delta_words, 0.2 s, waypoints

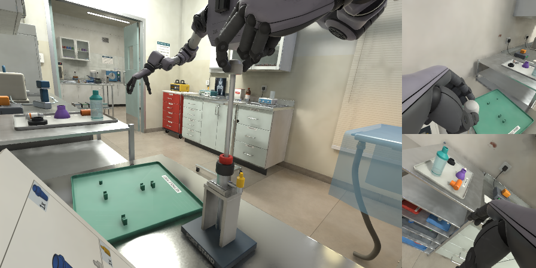R -345 87 1182, 0 100 0, -82 0 -57, 96, tips 15 -12 123, 26 105 124, 5 106 125, -16 106 122, -40 102 103. L 59 -34 357, -27 79 56, 93 6 36, 20, tips 15 -32 123, 22 -67 125, 5 -67 125, -12 -43 56, -28 -40 51. Base. Camera 327, 2 26 97, 100 -7 0

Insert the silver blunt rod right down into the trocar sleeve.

L down 12 close 14t505466484i498521493m500518492r500501501l500500500 B500500500
